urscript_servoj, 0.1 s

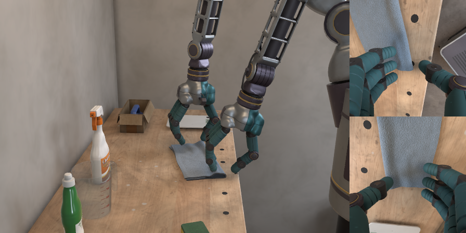R joints 58 28 -13 122 16 8 -56, 245 -683 69, 8 -3 -100, 87 -48 8, 71, tips 0 -51 232, 37 49 235, 0 49 235, -37 49 235. L joints -76 73 -10 107 -51 4 78, 303 -446 48, 19 -23 -95, -70 65 -30, 53, tips 0 42 232, 37 -39 235, 0 -40 235, -37 -39 235. Torso joints 278. Camera 1315 472 699, -61 -72 -33, -76 65 0
servoj([1.0105, 0.4831, -0.2288, 2.1378, 0.2833, 0.1480, -0.9731]) # right
rq_move(165) # right
set_thumb([0.000, -0.051, 0.232]) # right
set_index([0.037, 0.049, 0.235]) # right
set_middle([0.000, 0.049, 0.235]) # right
set_ring([-0.037, 0.049, 0.235]) # right
servoj([-1.3240, 1.2802, -0.1767, 1.8734, -0.8818, 0.0617, 1.3692]) # left
rq_move(188) # left
set_thumb([0.000, 0.042, 0.232]) # left
set_index([0.037, -0.039, 0.235]) # left
set_middle([0.000, -0.040, 0.235]) # left
set_ring([-0.037, -0.039, 0.235]) # left
set_torso([0.278])

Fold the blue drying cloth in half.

servoj([0.8879, 0.4629, -0.3476, 2.1344, 0.3447, 0.2042, -0.9410]) # right
rq_move(173) # right
set_thumb([0.000, -0.048, 0.232]) # right
set_index([0.037, 0.045, 0.235]) # right
set_middle([0.000, 0.045, 0.235]) # right
set_ring([-0.037, 0.045, 0.235]) # right
servoj([-1.3043, 1.2298, -0.1480, 1.8966, -0.8829, 0.1008, 1.3522]) # left
rq_move(174) # left
set_thumb([0.000, 0.047, 0.232]) # left
set_index([0.037, -0.045, 0.235]) # left
set_middle([0.000, -0.045, 0.235]) # left
set_ring([-0.037, -0.045, 0.235]) # left
